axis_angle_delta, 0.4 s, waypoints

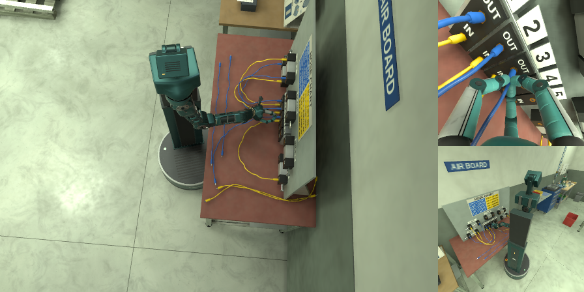R 79 552 110, 28 90 -33, 87 -10 47, 3, tips 0 -11 152, 6 4 151, -9 5 151. Base. Camera 805 -21 2122, -29 9 -95, 22 98 3

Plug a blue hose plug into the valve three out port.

position: 0.3 0.8 0.2; rotation: 0.87 -0.14 -0.47 0.3; gripper: 0.0; thumb: 0.0 0.4 -0.1; index: -0.4 -0.2 -0.2; middle: 0.6 -0.3 -0.3
base: 0.0 0.0 0.0
